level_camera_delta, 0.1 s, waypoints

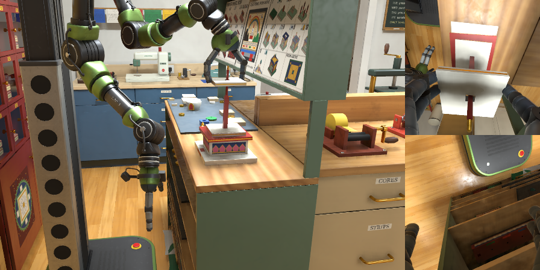R -145 532 961, 4 98 21, 2 -21 98, 126, tips 0 -88 137, 12 87 138, -12 87 138. L 77 163 1146, 3 98 -21, 98 1 18, 91, tips 0 53 145, 12 -55 146, -12 -56 147. Base. Camera 1277, 0 30 95, 100 -1 0

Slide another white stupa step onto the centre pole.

R500500501500500500500t500500500i500500500m500500500 L500571500505499500485t500462494i500533498m500531499 B500500500
